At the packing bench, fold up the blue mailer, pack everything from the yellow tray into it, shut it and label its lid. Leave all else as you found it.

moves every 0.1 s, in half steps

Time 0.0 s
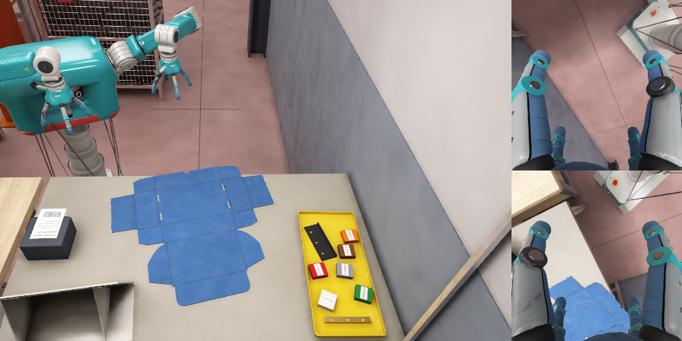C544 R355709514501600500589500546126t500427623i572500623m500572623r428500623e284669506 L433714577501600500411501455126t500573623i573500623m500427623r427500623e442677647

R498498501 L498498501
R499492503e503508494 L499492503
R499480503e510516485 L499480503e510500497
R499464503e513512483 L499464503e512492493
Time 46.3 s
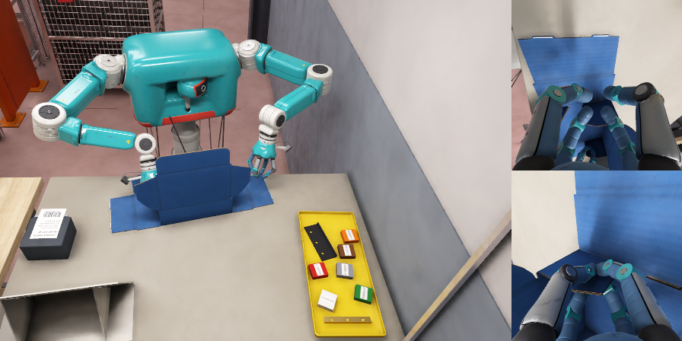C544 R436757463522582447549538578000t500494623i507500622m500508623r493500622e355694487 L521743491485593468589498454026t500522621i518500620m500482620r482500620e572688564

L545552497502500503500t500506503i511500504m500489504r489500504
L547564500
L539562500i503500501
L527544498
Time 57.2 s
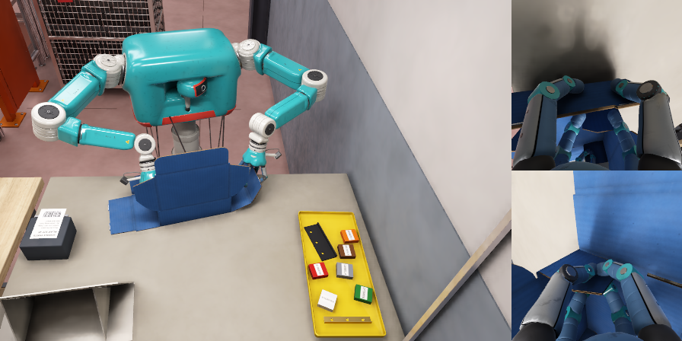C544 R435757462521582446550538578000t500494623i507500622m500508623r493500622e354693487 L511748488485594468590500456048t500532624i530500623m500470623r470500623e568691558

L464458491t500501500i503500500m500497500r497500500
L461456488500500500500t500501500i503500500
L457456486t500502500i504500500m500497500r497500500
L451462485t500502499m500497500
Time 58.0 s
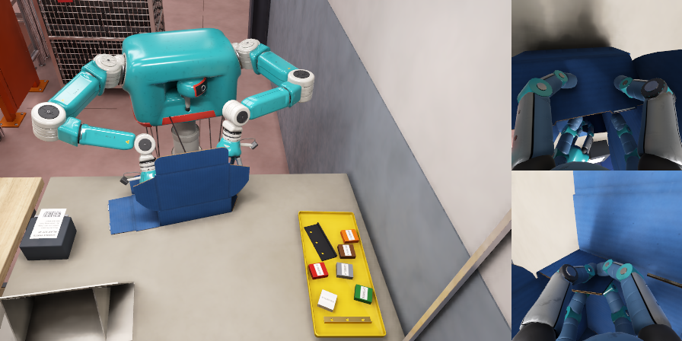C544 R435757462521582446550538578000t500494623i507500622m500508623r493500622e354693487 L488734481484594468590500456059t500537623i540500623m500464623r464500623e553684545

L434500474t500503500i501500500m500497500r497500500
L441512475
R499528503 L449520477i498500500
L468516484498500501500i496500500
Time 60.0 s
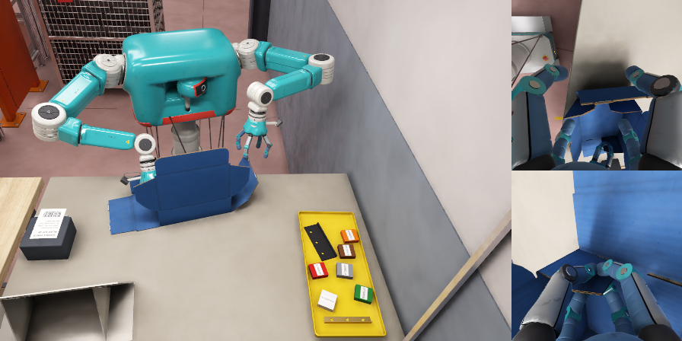C544 R436757462521582446550538578000t500494623i507500622m500508623r493500622e355694487 L515732511492597477590497457090t500552623i552500623m500448623r448500623e573678567

L552518557501500513500r497500500
L534540542501500509500t500505500i505500500m500495500r495500500e532514562
L516562528t500503500i503500500m500497500r497500500e517520532
L506568518501500502500t500504500i504500500m500496500r496500500
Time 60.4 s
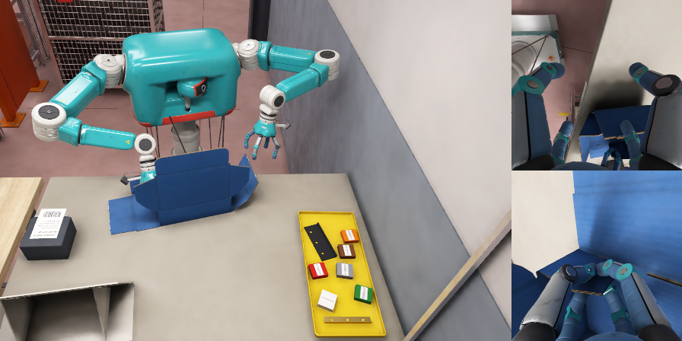C544 R436757463521582446550538578000t500494623i507500622m500508623r493500622e355694487 L521742520487596477590502457099t500556623i556500623m500444623r444500623e581681581

L500560512i503500500
L499536505
hold
hold
hold
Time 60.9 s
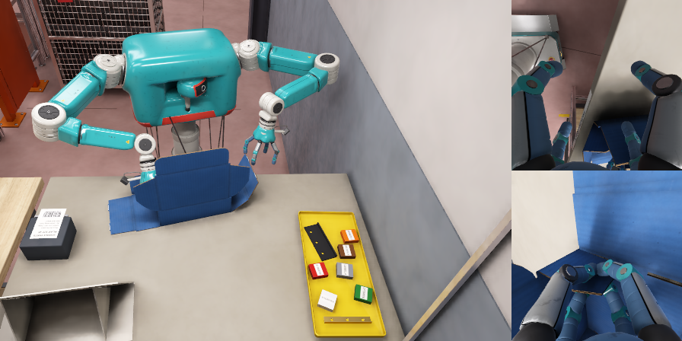C544 R436757463521582446550538578000t500494623i507500622m500508623r493500622e355694487 L521749521486596477590502457103t500558623i558500623m500442623r442500623e581686581

L479500492502494503500
L458502488501488506500
L450502486499488505500
R499530503 L450502486494488506500
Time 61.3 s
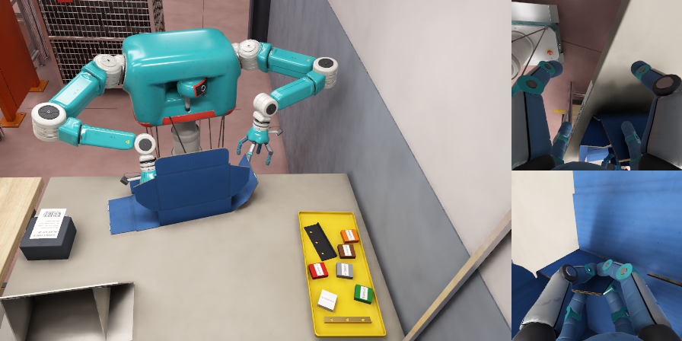C544 R436757463522582446550538578000t500494623i507500622m500508623r493500622e355694487 L513749520485596476593506463103t500559623i558500623m500442623r442500623e579688575

L455502487485488502500
L462502490476490498500r499500500
L464502491472492496500
L459502489471494498500t500499500i499500500m500501500r501500500
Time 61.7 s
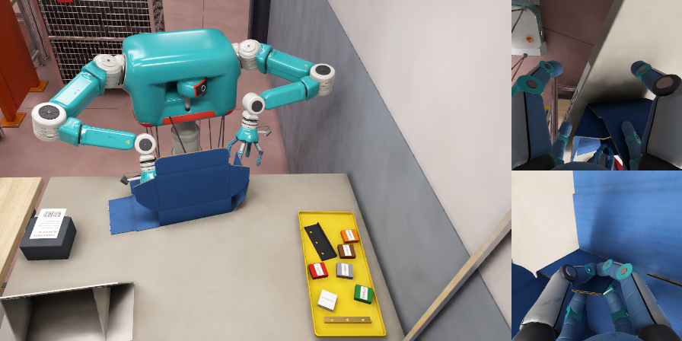C544 R436757463521582446550538578000t500494623i507500622m500508623r493500622e355694487 L504750517487591460595500470103t500559623i558500623m500442623r442500623e576692570

L451502485476494498500e477526460
L448506482480494498500t500497500i497500500m500503500r503500500
L448508479487496498500t500493501i491500501m500510501r509500501e461544453
L457508479493500500500t500484500i478500500m500522500r522500500e464550466
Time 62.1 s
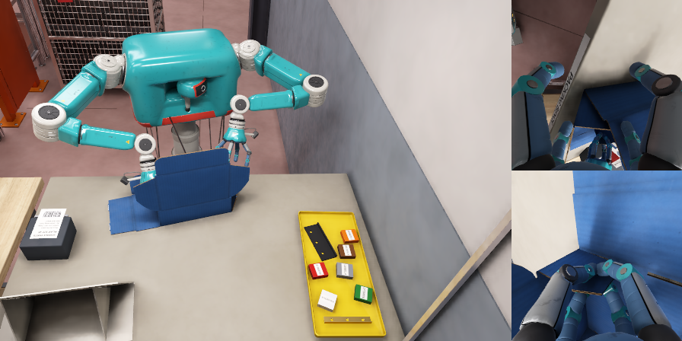C544 R436757463521582446550538578000t500494623i507500622m500508623r493500622e355694487 L493750514490583446597495474097t500555623i555500624m500445623r444500623e569700560

L475506485t500478498i468500496m500532496r532500496
L490504494500500500500t500505499i506500499m500493499r494500499
R497530502 Lt500513500i517500500m500481499r485500500
Lm500472500r481500500
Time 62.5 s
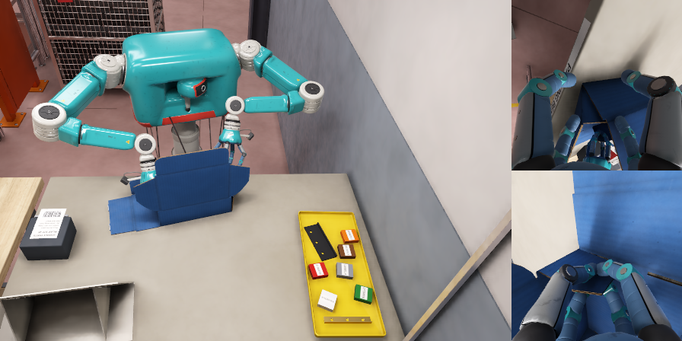C544 R436757462521582446550538578000t500494623i507500622m500508623r493500622e355694487 L490751513490582444597495476083t500550623i546500624m500453624r455500623e566703558

Lm500489499r481500499
Lm500499500r481500499
Lr479500498
Lr478500498
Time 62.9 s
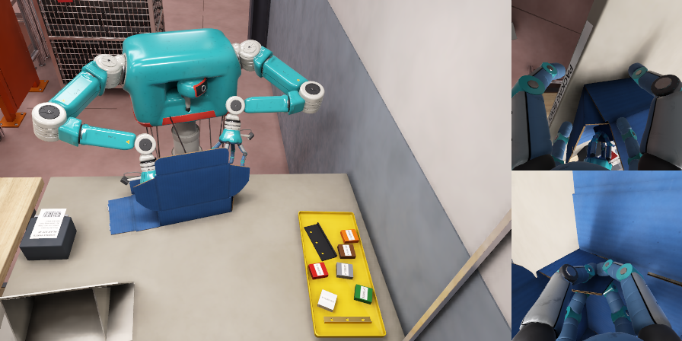C544 R436757462521581446550538578000t500494623i507500622m500508623r493500622e354694487 L491751513490582444597495476099t500555623i555500623m500443623r452500623e566704558

L494500490t500498500i499500500m500503500r479500498
L496502481496502500500m500503500r488500498e497520502
L496502470490500503500t500496500i497500500m500503500r497500500e495540508
L496502465490498506500i497500500m500503500r506500501e494536506
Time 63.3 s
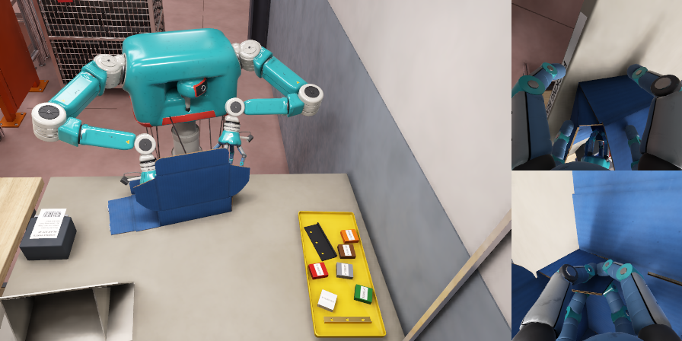C544 R436757462521582446550538578000t500494623i507500622m500508623r493500622e355694487 L490751510489580440597496476094t500553623i554500623m500446623r434500622e566708559

L493502465491498505500t500497500i496500500m500501500r515500502e492532502
L492500463495500508500t500499500r515500501
L493500465499500510500m500499500r507500501
L495500475501500506500r507500501
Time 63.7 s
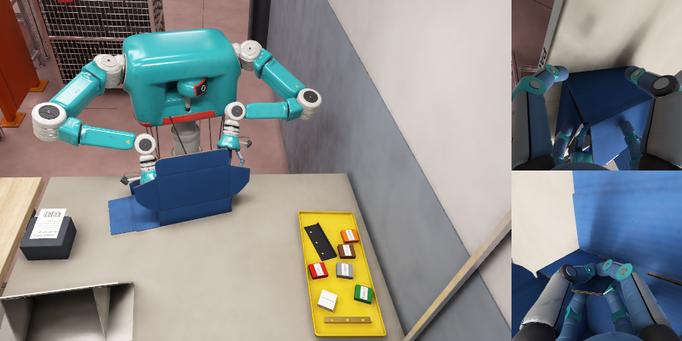C544 R436757462521581446550538578000t500494623i507500622m500508623r493500622e355694487 L488750503485575436597501478091t500551623i551500623m500446623r446500622e565713559

Lt500501500i496500500m500505500r505500501
Lt500497500i490500499m500511500r511500500
Lr511500500
Li494500500
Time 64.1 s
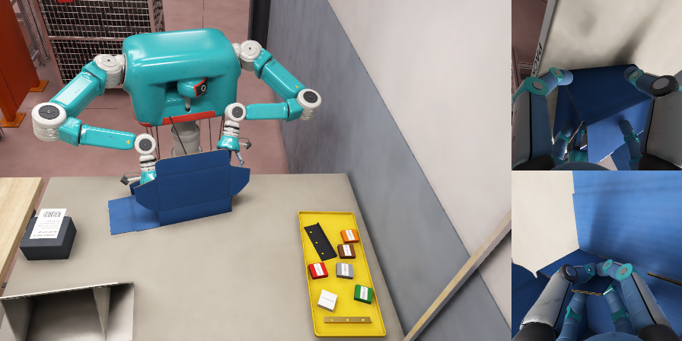C544 R436757462522581446550538578000t500494623i507500622m500508623r493500622e355694487 L488750502484575436597502477089t500549623i543500623m500447623r447500623e565713559

hold
Lt500502500i504500501m500501501r503500501
L498504492503500498500t500498500i505500500m500501500r506500500
L490504492505502497500i503500500
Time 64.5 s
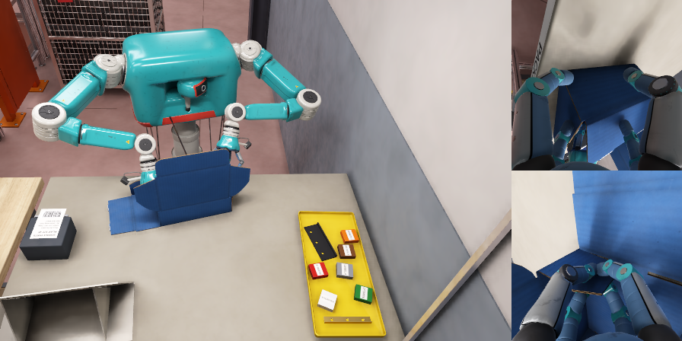C544 R436757462521581446550538578000t500494623i507500622m500508623r493500622e355694487 L487750502484576436597501477088t500548623i545500623m500446623r448500623e564713559

L486504492508502498500t500496500
L483504491508502498500t500496500i497500500r506500501
L484504493507504496500t500496500r507500501
L487504494509506495500t500496500i497500500
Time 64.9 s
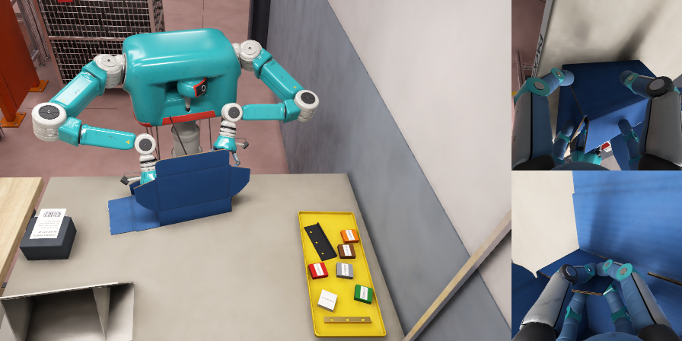C544 R436757462521581446550538578000t500494623i507500622m500508623r493500622e355694487 L484750501484578439597501475082t500543623i543500623m500447623r449500623e562712556

L491504493515510494500t500498500r506500501
L492502491520514491500i498500500m500503501r503500501
L491502489525518487500t500495499i491500499m500511500r511500500
L491504489529520485500m500511500
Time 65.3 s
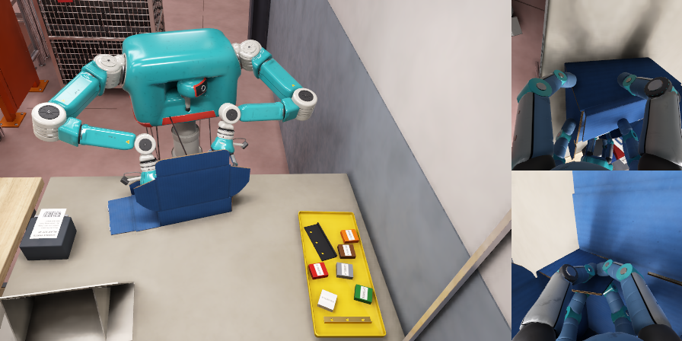C544 R436757462522581446550538578000t500494623i507500622m500508623r493500622e355694487 L483750500484586452594498465074t500539623i539500623m500452623r452500623e559708552

L491506489533516485500i493500499r510500500
L490506487537512488500t500498500
L493508488534508487500t500503500i502500500m500506500
L495508491528504488500t500501501i501500500m500501500r501500500e462480471
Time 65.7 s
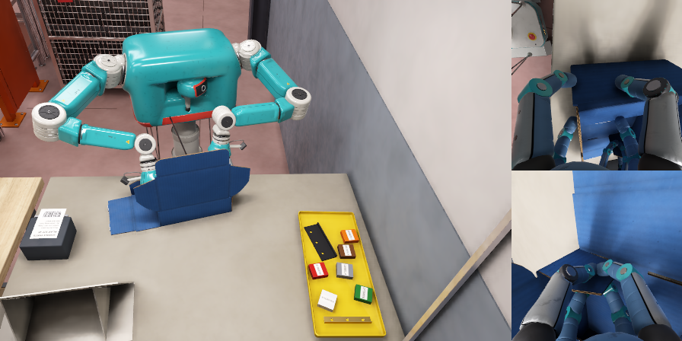C544 R436757462521581446550538578000t500494623i507500622m500508623r493500622e355694487 L481752499490596474590498457068t500538622i541500623m500456623r457500623e552703545

L497512495523502488500t500494499i489500498m500510499r510500499e468486477
L501514497522502490500m500508499r509500499e474492483
L502514499518500492500t500492499i488500498m500509499r510500499
L502512499512500493500t500493499i489500498m500509499r511500499
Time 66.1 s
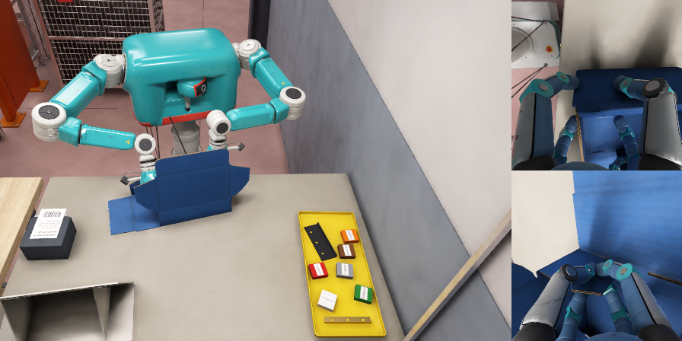C544 R436757462522581446550538578000t500494623i507500622m500508623r493500622e355694487 L481754499497599487590497456062t500535622i536500622m500460622r460500622e546700542

L503510501509500495500t500493499i489500498m500510499r511500499
L501510502t500493498i490500498m500510499r511500498
L503510501505500497500t500493498i490501498m500510499r511501498
L504510502t500492498i490501498m500510498r511501498
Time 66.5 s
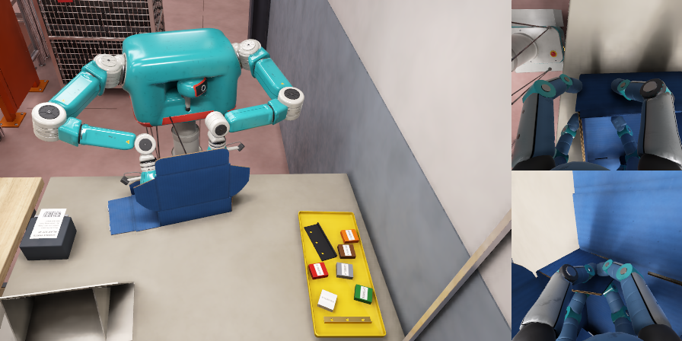C544 R436757462522581446550538578000t500494623i507500622m500508623r493500622e355694487 L482755500499600490590496456053t500531621i531500621m500465622r465500622e545700541

L504510502503500498500t500493498i490501498m500510498r511501498
L504508502t500493498i490501498m500510498r511501498
L503506501t500493498i491501498m500510498r511501497
L504504502i491501498m500509498r511501497
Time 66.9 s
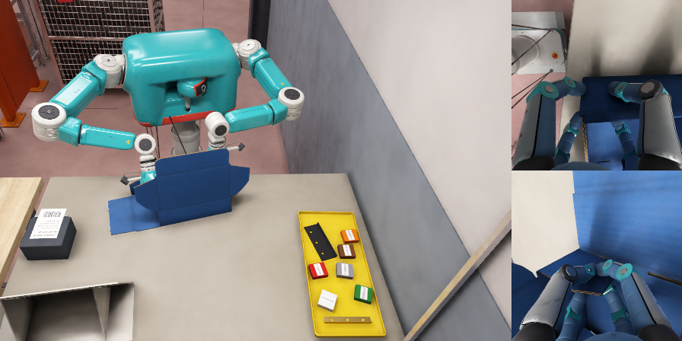C544 R436757462522582446550538578000t500494623i507500622m500508623r493500622e355694487 L482756502500600491589496455044t500527621i526500620m500470621r469500621e545701541

L504504502t500493498i490501498m500510497r511501497
L504502502497498499500t500486496i483502495m500517494r519502494
L504500502t500486496i483502495m499517494r519502493
L504500502497500499500i484502494m499516494r517502493
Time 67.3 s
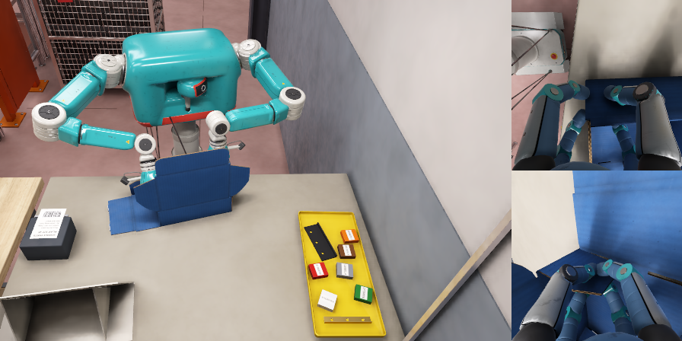C544 R436757462522582446550538578000t500494623i507500622m500508623r493500622e355694487 L483756503500599489589495456030t500521620i520500620m500476620r475500620e546701542

L503498501496500500500t500489495i485502494m499515494r517502493
L503498501496498500500t500489495i485502494m499515494r519502492
L504496502496498500500t500489494i485502493m499515493r521502490
L504496502t500489494i485503492m499515493r523503489
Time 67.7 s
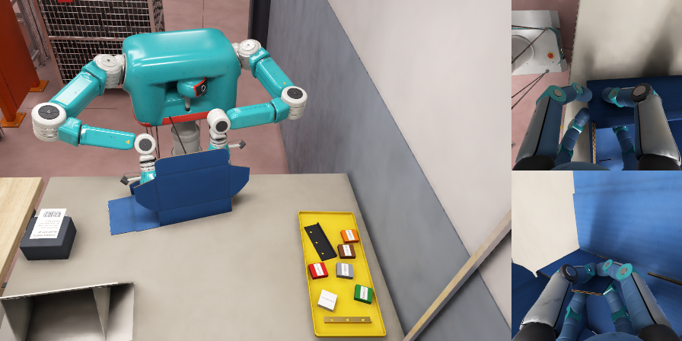C544 R436757462522582446550538578000t500494623i507500622m500508623r493500622e355694487 L483755504500599485589494455023t500517619i516500619m500481619r475500621e548700543

L503494501497498499500i485503492m499514493r525503487
L502492499t500490495i482500489m500517491r524500488
L503492498t500490494i482500488r524500487
L503494498502498499500t500489494i481500487m500517490r525500487
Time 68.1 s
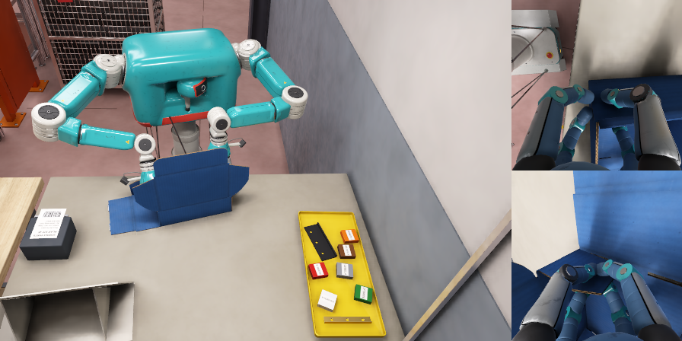C544 R436757462522581446550538578000t500494623i507500622m500508623r493500622e354694487 L483754504500599484589493456016t500516619i512500617m500487617r478500620e549700543

Lt500489493m500515491r525500486
Lt500487492i484500489r523500487
Lt500486491i483500488m500512492
Li482500487m500513492r525500485
Lt500485490i481500486m500514491
Lt500484490r526500484
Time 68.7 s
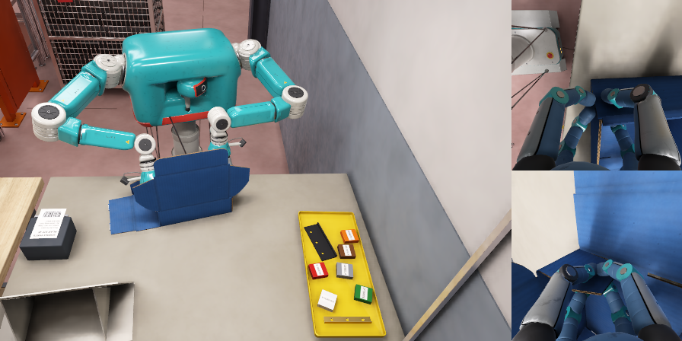C544 R436757462522581446550538578000t500494623i507500622m500508623r493500622e354694487 L483754504500599485589493456014t500516619i511500617m500489615r479500619e549700543

hold
hold
R497526502t500519488i476500483m500474481r524500483 L500506496501500497500t500487492i483500488m500511493r524500486
R495522503t500505498i494500497m500493497r507500497 L500512496500500493500t500492496i490500494m500504498r516500492
R494516501t500499500i501500500m500501500r499500500 L500516496502500492500t500496498i495500497m500499501r511500496
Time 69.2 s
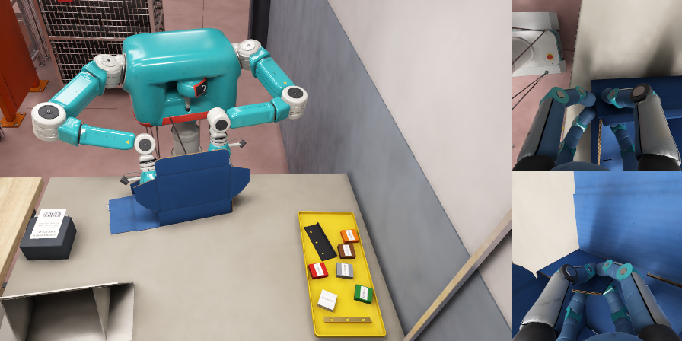C544 R436757462521582447550538578001t500493623i507500622m500508624r492500622e354693487 L484755504502599485589491455014t500517619i511500617m500489615r479500619e548700543

R494512501 L500520496502500492500t500498499i499500499m500495503r507500498
R494508501t500499499i501500499m500501499r499500499 L500526496502500492500t500500499i501500501m500493504r504500500
R495500499t500502499i499500499m500500499r502500499 L502530496504500491500t500501501i503500502m500492504r501500501
R495494499t500494499i506500500m500507500r495500500 L503526498t500501501i503500502m500493502r500500501
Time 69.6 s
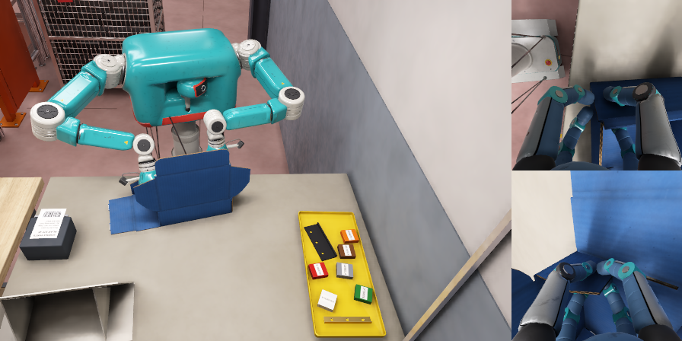C544 R434757462521583448549537579006t500491624i509500622m500510623r490500623e354693488 L483757504507599485588487455023t500520620i514500618m500483619r478500620e545700541

R497490499t500495499m500505499 Li503500501m500495501r501500500
R500484500t500487499i514500500m500512499r487500500 Lt500499500i503500501m500496501r501500500
R500478500t500495500i507500501m500504500r493500500 Lt500500501i503500501m500497501
R500466500t500495501i505500501m500505501 Lt500496499i498500500m500502500r505500499
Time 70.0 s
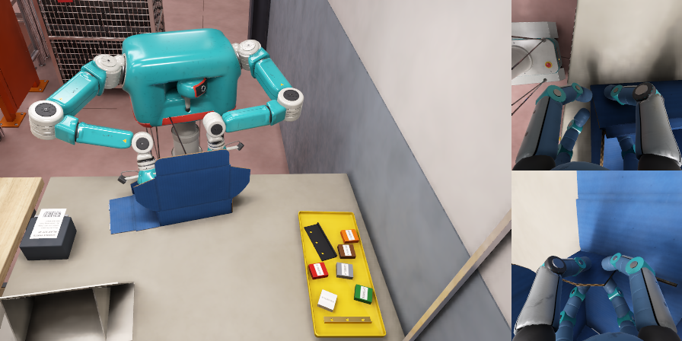C544 R434755462521583449549537579024t500481623i519500622m500518623r481500622e353691488 L484759504508599486588486455030t500521621i517500619m500478620r476500620e545701541

R501450502t500500501i500500501m500501501r500500501 Lt500496500r505500500
R502438503
R506434503503500498500t500502500i497500500m500498500r502500501 Li499500500m500501500
R517454506510500497500t500504498i495500498m500494498r504500498 Lt500497499
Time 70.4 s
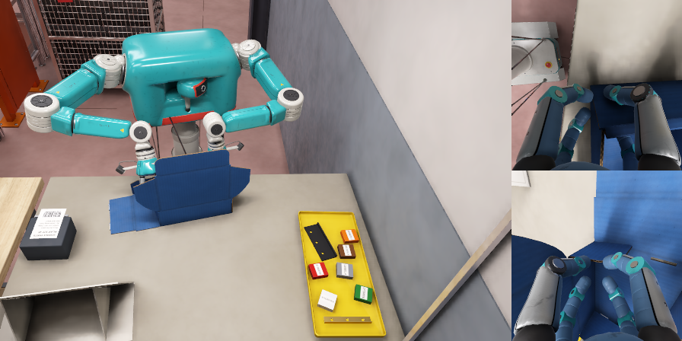C544 R435743463521584450549535580025t500481624i519500623m500519623r481500623e352684488 L484759504508599486588486455026t500520622i515500619m500480620r477500621e545701541

R529476510515498494500t500504500i497500500m500496500r504500500
R540486513521498492500t500503499i497500499m500496499r504500499 Lr504500499
R546484515523498491500t500504498i494500497m500494497r507500497
R548484518524496490500t500502500i498500500m500499500r502500500
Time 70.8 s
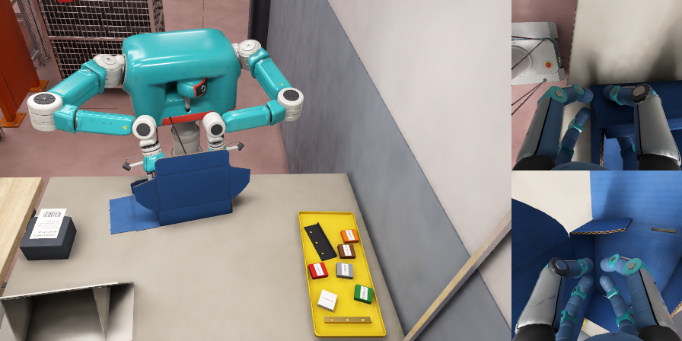C544 R443739465526589462550521584015t500486622i514500622m500514622r486500622e357683487 L484759504508599486588486455026t500520622i515500619m500480620r477500621e545701541

R548484518524496490500t500502499i497500499m500497499r503500499
R550484517524498490500t500500502i501500502m500501502r499500502
R550484517523498488500t500503501i498500501m500498501r502500501e531502493 Le500502500
R547488516522498490500m500498501r502500501
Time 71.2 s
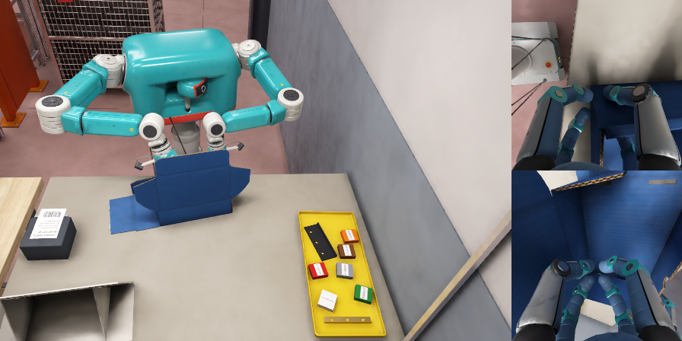C544 R454736470534592480548501587012t500487623i513500623m500513623r487500623e363684485 L484759504508599486588486455026t500520622i515500619m500480620r477500621e545701541

R550492517519498489500t500505500i496500500m500496500r504500500
R564498518513498487500t500505500i496500500m500495500r505500500
R578506519510500485500t500505500i496500500m500495500r505500500
R589512521506502483500t500505500i496500500m500495500r505500500
